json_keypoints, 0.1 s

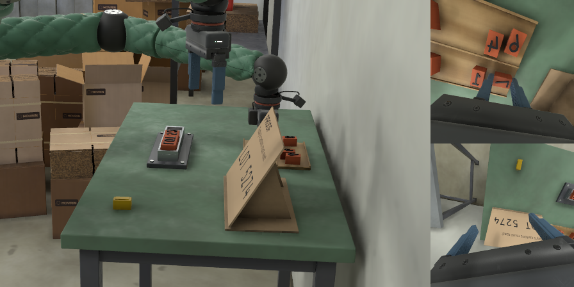R 622 -401 279, 0 0 -100, 0 100 0, 110. L 900 -136 33, 0 0 -100, -36 -93 0, 36. Camera 98 -1664 625, 38 87 -32, 92 -39 4
{"right": {"points": [622.5, -400.9, 398.9, 622.3, -465.7, 278.8, 622.3, -335.7, 279.1]}, "left": {"points": [899.7, -135.8, 152.6, 889.8, -161.7, 32.6, 909.7, -109.5, 32.6]}}

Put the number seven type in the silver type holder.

{"right": {"points": [622.8, -400.8, 398.7, 622.7, -465.7, 278.6, 622.7, -335.7, 278.7]}, "left": {"points": [898.2, -134.0, 178.0, 890.4, -155.3, 58.0, 905.8, -112.2, 58.1]}}
